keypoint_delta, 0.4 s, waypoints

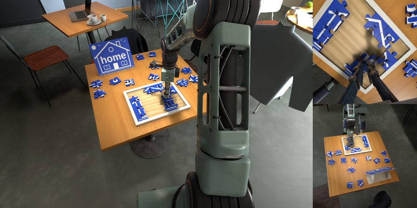R 58 599 591, 0 100 -1, 15 1 99, 11. Base. Camera 663, 0 76 65, 100 0 0

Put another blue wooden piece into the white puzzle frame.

R500504499501501512497500490
